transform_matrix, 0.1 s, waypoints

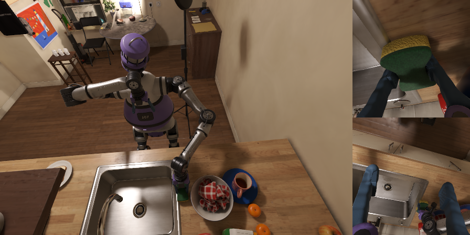R 305 47 335, 0 0 -100, 0 100 0, 100. L 673 228 24, 34 0 -94, 0 100 0, 37. Camera 925 241 1004, -63 -1 -78, 6 100 -6
right matrix: -1.000 0.000 0.000 0.305 0.000 1.000 0.000 0.047 0.000 0.000 -1.000 0.335; gripper: 0.100
left matrix: -0.939 -0.004 0.343 0.673 -0.004 1.000 0.001 0.228 -0.343 0.000 -0.939 0.024; gripper: 0.037

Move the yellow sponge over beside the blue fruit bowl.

left matrix: -0.939 -0.002 0.344 0.672 -0.002 1.000 0.000 0.229 -0.344 0.000 -0.939 0.024; gripper: 0.035
